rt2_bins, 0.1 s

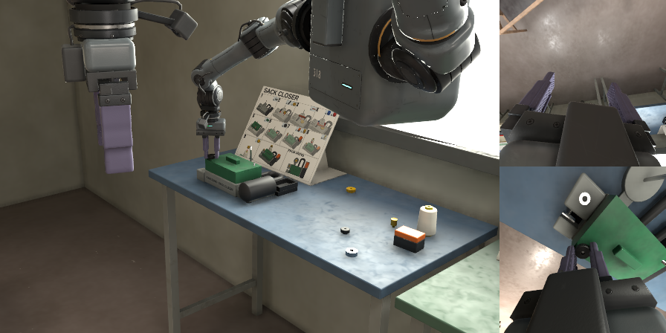R 130 -820 927, 0 0 -100, -93 36 0, 26. L 540 374 1353, 0 0 -100, 0 -100 0, 94. Base. Camera 586 1011 1550, -29 -90 -33, -95 31 1

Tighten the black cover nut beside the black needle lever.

0 128 128 128 127 127 136 145 128 128 128 128 128 128 0 128 128 128
